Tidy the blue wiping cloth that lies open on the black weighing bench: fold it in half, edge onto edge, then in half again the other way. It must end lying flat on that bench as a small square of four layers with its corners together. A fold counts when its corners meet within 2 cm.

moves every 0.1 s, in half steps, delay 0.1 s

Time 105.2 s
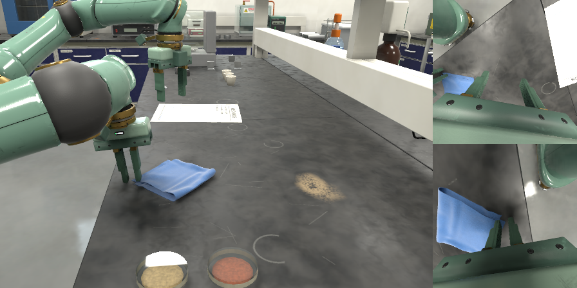C523 R456593417511599500401511494016e458529346 L470561475500600500562500578067e401514496

R496482498501500503510
R501474498501500507500
R503470499499500511510
R502472501499500513500
R502478501499500513500
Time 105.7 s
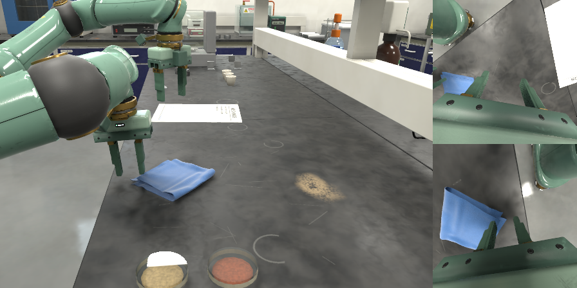C523 R456587417505600500400505493036e458527345 L470561475500600500562500578067e401514496

R500488500
hold
hold
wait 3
R501500498
hold
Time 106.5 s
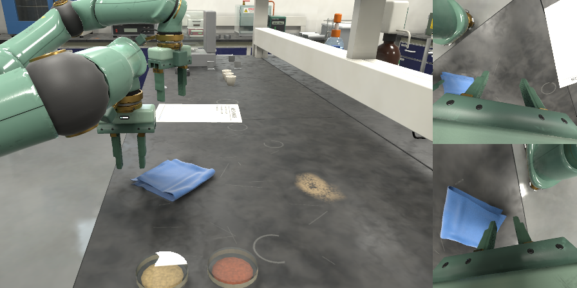C523 R456585417500600500400500494036e458527345 L470561475500600500562500578067e401514496

hold
hold
R501480487500500500503
R504460472500500500506
R507444458
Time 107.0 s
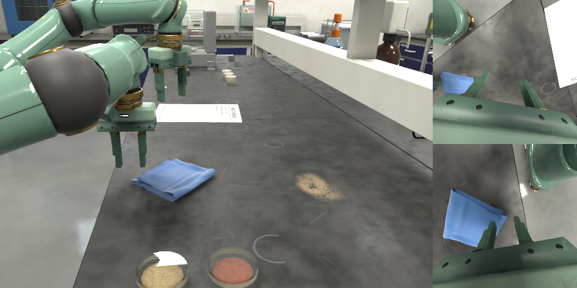C523 R457579413500600500400500493042e458524342 L470561475500600500562500578067e401514496

R508440445500500500504
R511442435
R512446429500500500503
R512450424
R513454427e506478430
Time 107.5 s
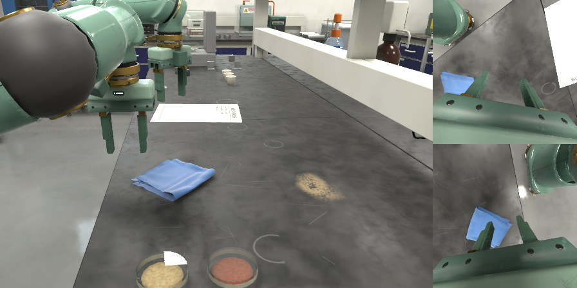C523 R460565395501600501400501494049e461514325 L470561475500600500562500578067e401514496

R510462440
R507474458497500501500
R503484479
R499494493
hold
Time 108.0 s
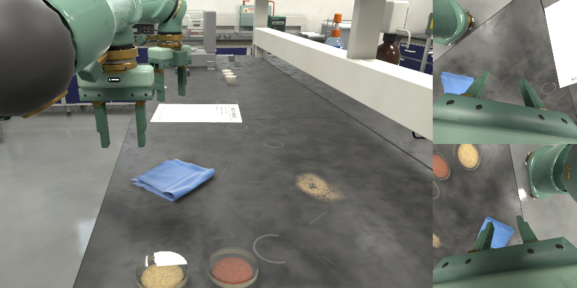C523 R461560387500600500400500494049e461511316 L470561475500600500562500578067e401514496

hold
hold
hold
hold
hold
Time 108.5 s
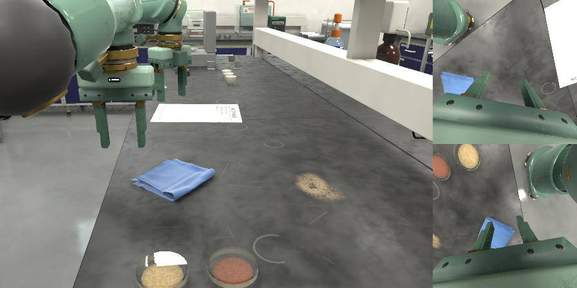C523 R461560387500600500400500494049e461511316 L470561475500600500562500578067e401514496

hold
hold
hold
hold
hold
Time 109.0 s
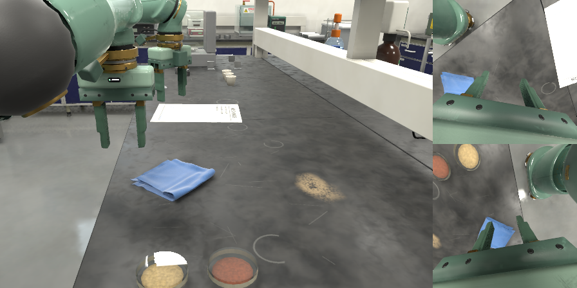C523 R461560387500600500400500494049e461511316 L470561475500600500562500578067e401514496

done
